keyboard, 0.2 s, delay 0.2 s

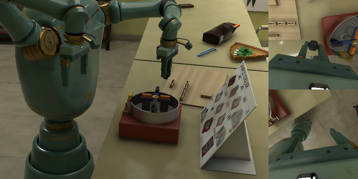R -167 587 1354, 0 100 0, -39 0 -92, 110. L 167 718 1734, 0 100 1, -49 1 -87, 34. Base. Camera 897, 2 42 91, 100 -5 0

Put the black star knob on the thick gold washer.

L> a8 r6 s27 q8 x34
